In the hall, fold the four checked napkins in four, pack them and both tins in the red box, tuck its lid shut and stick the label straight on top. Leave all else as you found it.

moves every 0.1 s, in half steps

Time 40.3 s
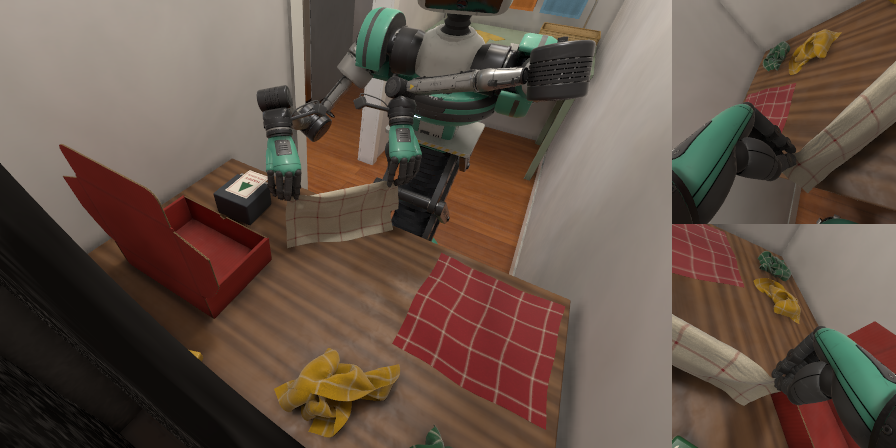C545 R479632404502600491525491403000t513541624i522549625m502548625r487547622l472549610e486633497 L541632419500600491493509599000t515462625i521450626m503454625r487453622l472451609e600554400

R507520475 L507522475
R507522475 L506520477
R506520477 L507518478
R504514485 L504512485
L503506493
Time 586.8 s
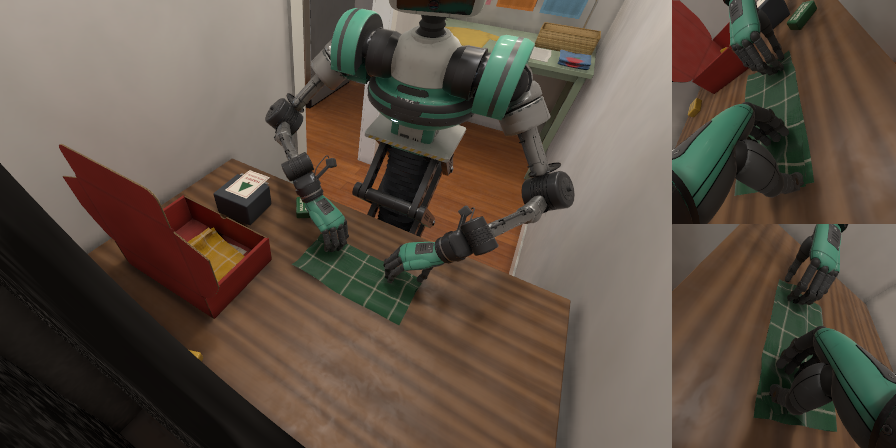C545 R504668403504600496573495432023t515528624i521566625m504566625r487562622l472564609e462631499 L549668376495600501596505472054t515488625i521419625m504419626r488418622l472417609e640632415

R500470493t500491500i500508500m500508500r500509500l500513500 L489466502
R502474492t500487500i500513500m500513500r500513500l499517500 L486472505t500499500
R502474492t500488500i500512500m500512500r500511500l501513500 L486476505
R501482494r500511500 L491484504
hold
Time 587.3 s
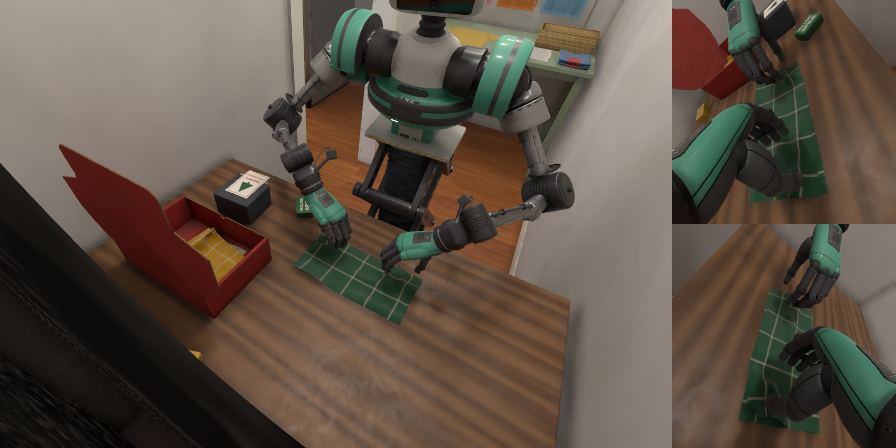C545 R504661401504600496573495432052t515514624i521580625m504581625r487579622l472583610e462629496 L546661377495600501596505472054t515488625i521419625m504419626r488418622l472417609e638631412

Rr500503500
L500500500
R499500498t500501500i500499500m500498500r500499500 Lt500498500i500501500m500501500r500501500l500501500
R499500481501498502500l500499500 L492500503500502500500t500496499i500502500m500502499
R496498459501496502500m500499500r500499500 L484498509499506498500t500499500i500501500m500501500
R495498447501494502500 L479500512499508496500
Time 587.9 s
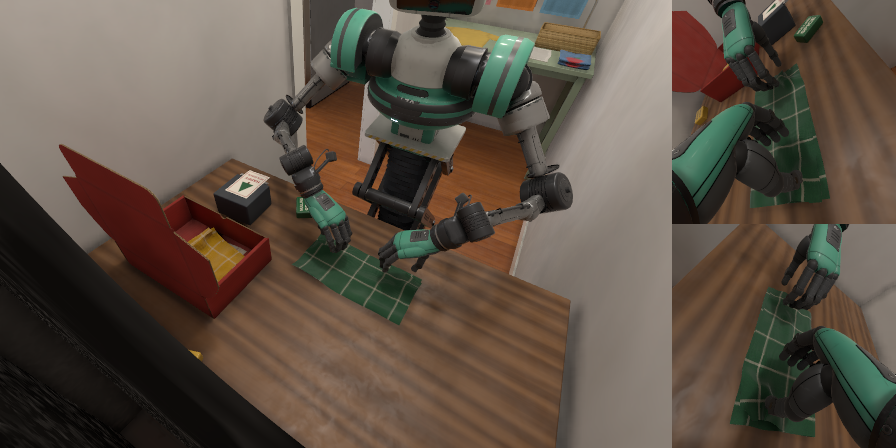C545 R504661397503600497574496433052t515513624i521580625m504580625r487581622l473583610e463629492 L545661378495600501595505470050t515485624i521420625m504420625r488419622l472417609e637632412

R495498443502496503500 L478500510499508496500
R496498445502496503500 L478500510498506497500
R495498447502496503500 L479498512498506497500
R495498447502496503500 L479498515499508496500
R497498446501496502500 L476500511499508498500
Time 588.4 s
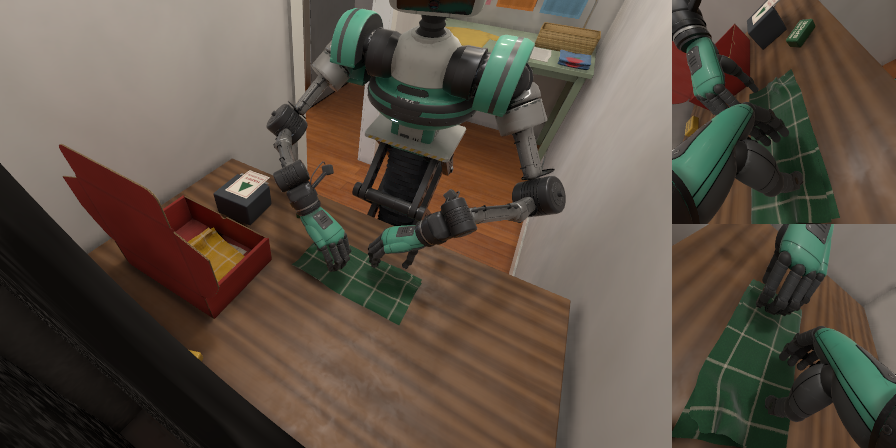C545 R502661382501600500577499436052t515513624i521580625m504580625r487581622l473583610e468625477 L539661381500600500593501463051t515486625i521420625m504420626r488419622l472417609e631632409

R518504452499496503500 L464506518
R539510458 L450510527
R554512463498500501500 L442512535500500500500
R554512465 L443512534
R536508478 L461508522
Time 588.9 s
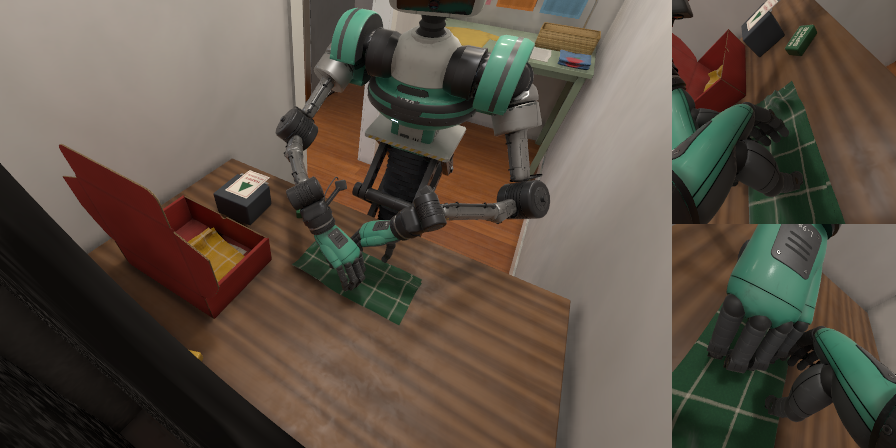C545 R512663371500600500578500438052t515513624i521580625m504580625r487581622l473583610e477623465 L527663388500600500592500461051t515486625i521420625m504420626r488419622l472417609e621635409

R513502491
hold
R501500502 L500498500
hold
hold
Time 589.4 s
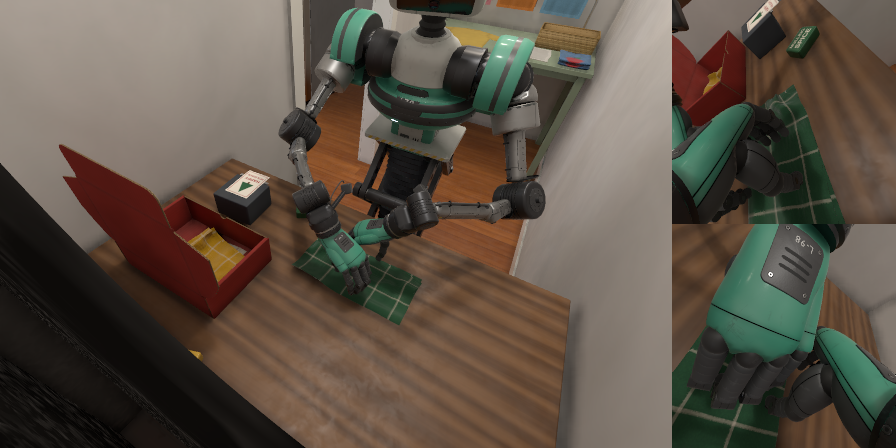C545 R514664370500600500578500438052t515513624i521580625m504580625r487581622l473583610e478623464 L525664389500600500592500461051t515486625i521420625m504420626r488419622l472417609e620635409

R500518500 L498518501
R500536500 L495534503
R500534500 L495534503
R500520500 L498520501
R500514500 L501514502
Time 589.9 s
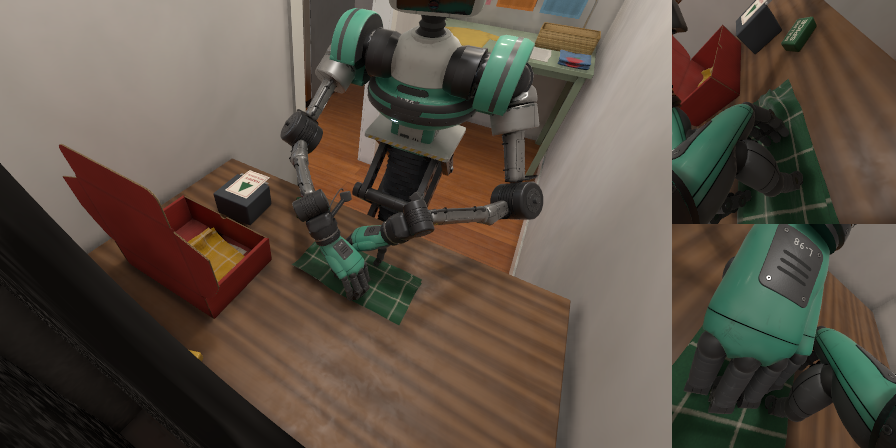C545 R514670370500600500578500438052t515513624i521580625m504580625r487581622l473583610e479624465 L524670389500600500592500461051t515486625i521420625m504420626r488419622l472417609e620636411

R501514502 L501512502
L500508500
Rt500501500
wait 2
Rt500505500i500495500m500495500r500495500l500497500 Lt500495500i500505500m500505500r500505500l500505500
hold
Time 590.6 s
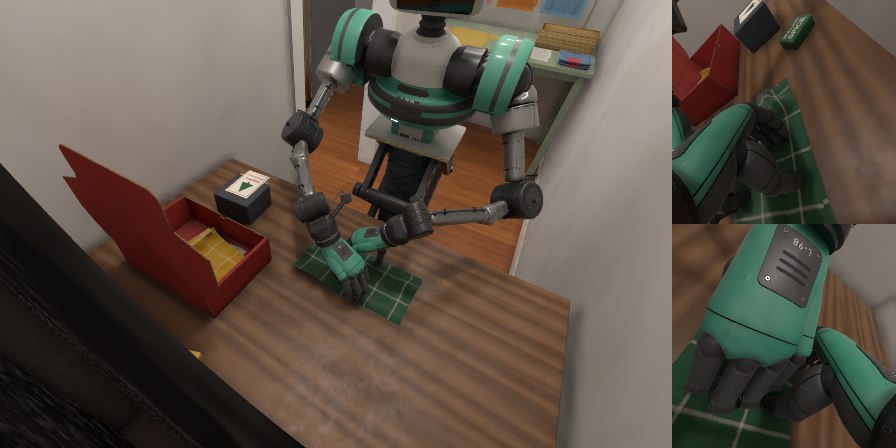C545 R514671370500600500578500438051t515513624i521579625m504579625r487579622l473582610e480625465 L524671389499600500592500461050t515486625i521421625m504421626r488420622l472419609e620637411

Ri500495500m500495500r500495500l500497500 Li500505500m500505500r500505500l500505500
Rt500505500i500495500m500495500r500495500l500497500 Lt500495500i500505500m500505500r500505500l500505500
Ri500495500m500495500r500495500l500497500 Li500505500m500505500r500505500l500505500
Rt500505500i500495500m500495500r500495500l500497500 Lt500495500i500505500m500505500r500505500l500505500
Rt500505500i500495500m500495500r500495500l500497500 Lt500494500i500505500m500505500r500505500l500505500
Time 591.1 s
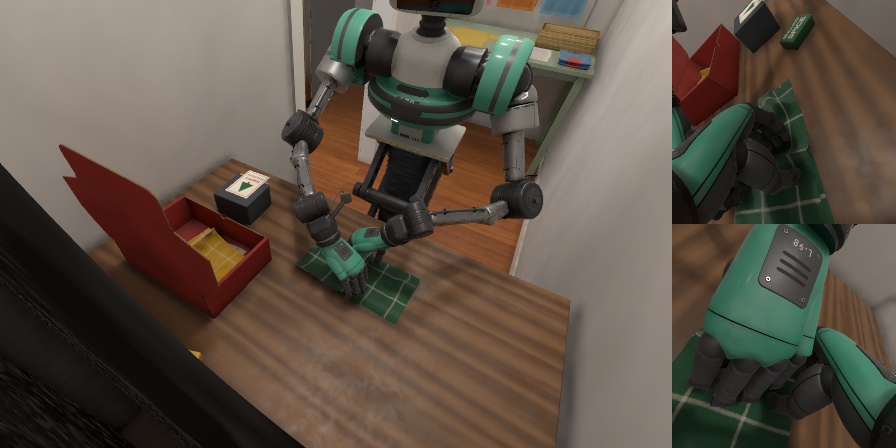C545 R514671370500600500578500438038t515518624i521571625m504570625r487571622l473577610e480625465 L524671389500600500592500461036t515481625i521429625m504429626r488429622l472428609e620637411

Rt500505500i500495500m500495500r500495500l500497500 Lt500494500i500505500m500506500r500505500l500505500
Rt500505500i500495500m500495500r500494500l500497500 Lt500494500i500505500m500506500r500505500l500505500
Rt500506500i500495500m500495500r500494500l500496500 Lt501493500i500505500m500506500r500505500l500505500
Rt500506500i500495500m500495500r500494500 Lt501493500i500505500m500506500r500505500l500505500
Rt500506500i500495500m500495500r500494500l500496500 Lt500493500i500506500m500506500r500505500l500505500
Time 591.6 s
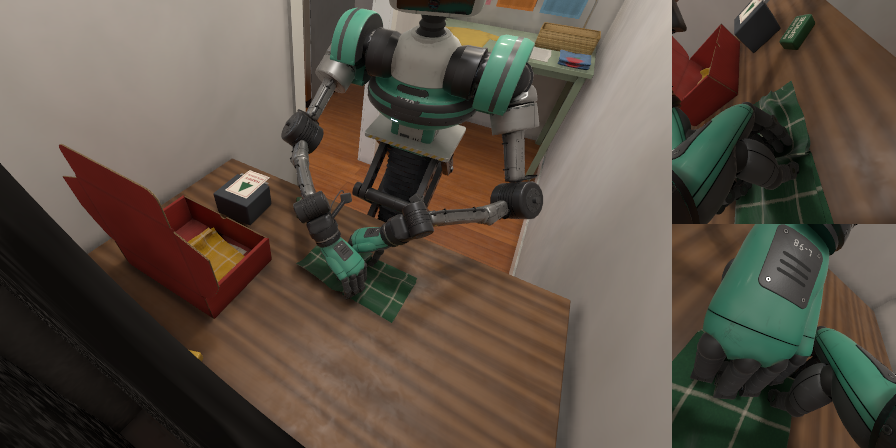C545 R514671370500600500578500438026t515523625i521564625m504562625r487562622l473571610e480625465 L524671389499600500592500461020t515473625i521437626m504438626r488437622l472436609e620637411

Rt500507500i500495500m500495500r500494500l500495500 Lt500493500i500506500m500506500r500505500l500505500
Rt500507500i500495500m500495500r500494500l500495500 Lt500493499i500506499m500506499r500505500l500505500
Rt500507500i500495500m500495500r500494500l500494500 Lt500492499i500506499m500507499r500505500l500505500
Rt499508499i500494500m500495500r500494500l500494500 Lt500492499i500506500m500506499r500505500l500506500
Rt499508499i500494500m500495500r500494499l500494500 Lm500506499r500505500l500506500
